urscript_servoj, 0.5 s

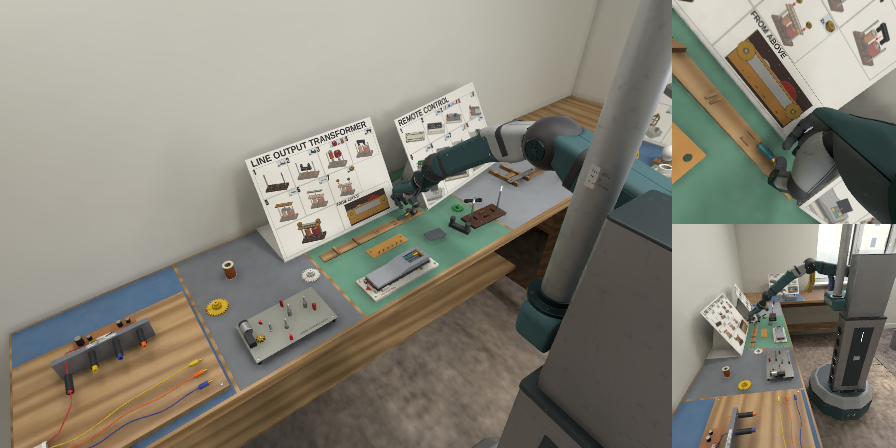R joints -87 71 58 14 -12, 85 746 22, 13 1 -99, -13 99 0, 6, tips 18 32 106, 18 63 107, 6 44 74. Torso joints 646. Base. Camera -584 -60 785, 37 70 -61, 86 -51 -6
servoj([-1.5266, 1.2408, 1.0075, 0.2404, -0.2133])
rq_move(238)
set_thumb([0.018, 0.032, 0.106])
set_index([0.018, 0.063, 0.107])
set_middle([0.006, 0.044, 0.074])
set_torso([0.646])
set_base([0.000, 0.000, 0.0000])

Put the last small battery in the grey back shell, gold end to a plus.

servoj([-1.5256, 1.2769, 1.0033, 0.1996, -0.2126])
set_index([0.017, 0.063, 0.107])
set_middle([0.006, 0.043, 0.074])
set_base([0.000, 0.000, -0.0003])
